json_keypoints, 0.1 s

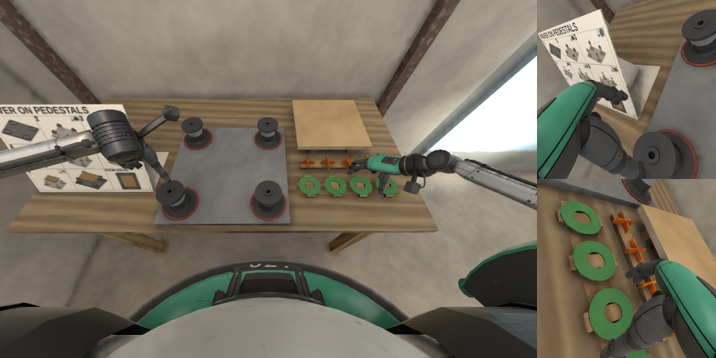R 424 -344 33, 0 0 -100, 71 70 0, 96, tips 15 -12 123, 24 106 124, 6 106 125, -10 40 66, -22 39 59. L 382 312 175, 0 0 -100, -64 -77 0, 96, tips 15 12 123, 24 -104 125, 6 -106 125, -10 -40 66, -22 -40 59. Base. Head 0 55. Camera 97 0 577, 52 0 -85, 0 -100 0
{"right": {"points": [424.2, -344.1, 152.6, 383.3, -384.5, 32.3, 465.7, -302.8, 32.8], "thumb": [14.6, -12.0, 123.0], "index": [24.0, 105.9, 123.9], "middle": [6.4, 106.1, 125.0], "ring": [-9.7, 40.4, 66.1], "little": [-21.5, 39.0, 59.1]}, "left": {"points": [381.9, 312.0, 295.5, 345.0, 267.8, 175.3, 419.5, 356.8, 175.7], "thumb": [15.2, 12.2, 122.8], "index": [23.8, -103.8, 125.0], "middle": [6.2, -106.3, 125.1], "ring": [-9.7, -40.2, 65.9], "little": [-21.6, -39.6, 59.3]}, "base": [0.0, 0.0, 0.000], "head": [0.000, 0.959]}

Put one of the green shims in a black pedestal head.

{"right": {"points": [425.2, -344.1, 140.2, 384.4, -384.6, 20.0, 466.7, -302.8, 20.5], "thumb": [14.7, -11.9, 123.1], "index": [24.1, 106.0, 123.9], "middle": [6.4, 106.3, 124.9], "ring": [-9.8, 40.6, 65.3], "little": [-21.3, 39.1, 58.7]}, "left": {"thumb": [15.3, 11.7, 122.8], "index": [24.0, -105.6, 124.3], "middle": [6.1, -106.9, 125.0], "ring": [-9.7, -40.3, 65.9], "little": [-21.5, -39.6, 59.3]}, "base": [0.1, -0.1, 0.000]}
